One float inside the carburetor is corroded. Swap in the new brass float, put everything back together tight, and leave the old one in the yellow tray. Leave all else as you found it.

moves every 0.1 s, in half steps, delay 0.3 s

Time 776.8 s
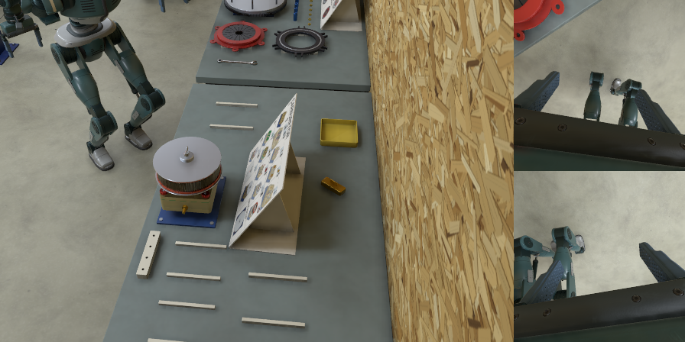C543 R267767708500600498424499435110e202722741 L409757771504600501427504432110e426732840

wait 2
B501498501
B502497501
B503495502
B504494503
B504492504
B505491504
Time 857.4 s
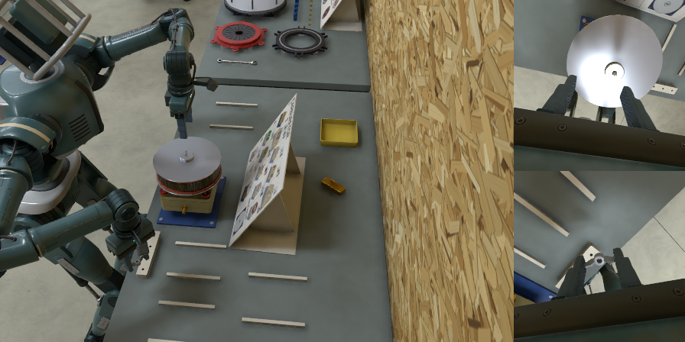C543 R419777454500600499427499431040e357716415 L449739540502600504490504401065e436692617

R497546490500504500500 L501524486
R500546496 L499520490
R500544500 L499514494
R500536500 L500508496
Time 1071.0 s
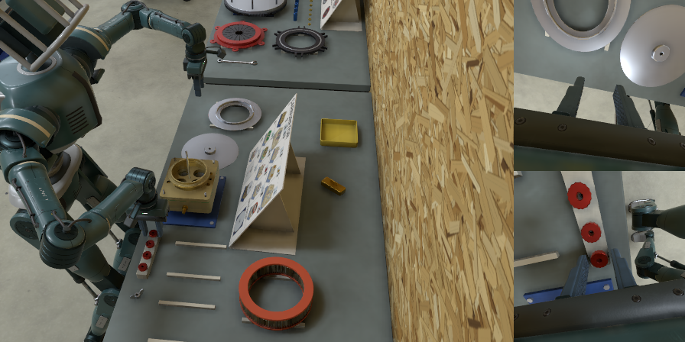C543 R422795496499600499401499515033e394721428 L449766629502600504490504401043e389715679

R506468501500484496500
R510468503500478496495
R513468507499472494500
R513466507501468492495
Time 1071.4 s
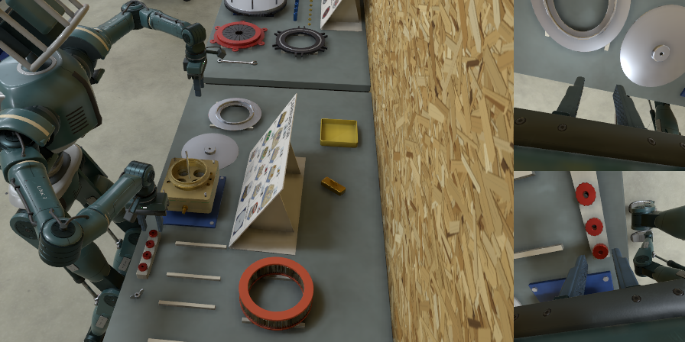C543 R422789497500600499400500510036e393719428 L449766629502600504490504401043e389715679

R515466507501468492500
R515466507501468494500
R515468509501466494500
R515468507501466492500
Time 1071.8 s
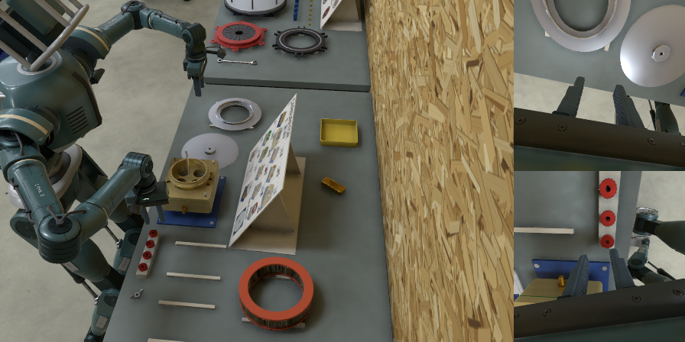C543 R425781498505600500401505488030e394716427 L449766629502600504490504401043e389715679

R513466507503468494503
R515466509503468494497
R515470511503466494500
R515472515505466493500
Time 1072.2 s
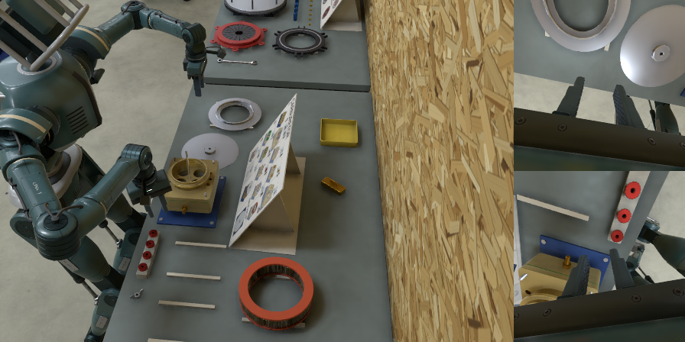C543 R428774500510599503408511463032e394712427 L449766629502600504490504401043e389715679

R518478518505468493500
R520486524506466495500
R521492530506466495500
R521494530506466495500
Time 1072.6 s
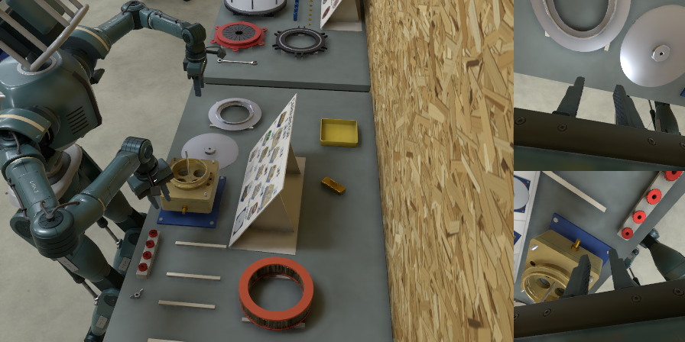C543 R431767502514599510421517441027e393710426 L449766629502600504490504401043e389715679

R521494532506466495500
R519494532506466495500
R519494532508466495500
R521494532508466497500
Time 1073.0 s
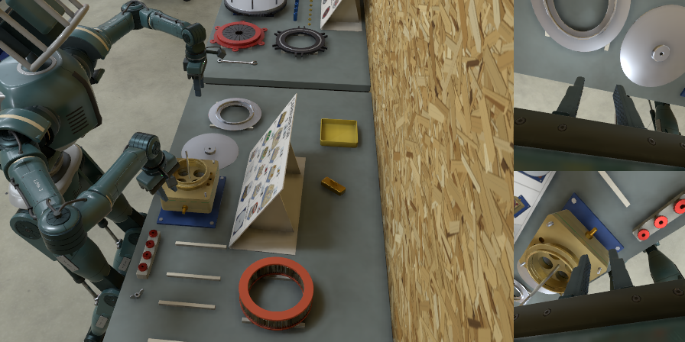C543 R436765509514598517440522423027e397710429 L449766629502600504490504401043e389715679

R521494532508466497500
R519492530508466497500
R515494529506470497500
R512500525506474497500
